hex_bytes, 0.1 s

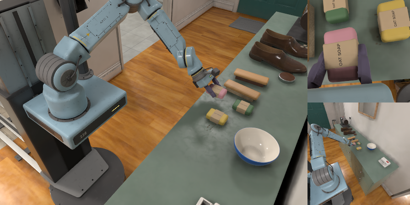R 256 678 771, 62 65 -44, -58 -1 -82, 51. Base. Camera 1555, 0 69 73, 100 0 0

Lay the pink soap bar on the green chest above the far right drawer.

8268A27FF89F80176F6AA800800800
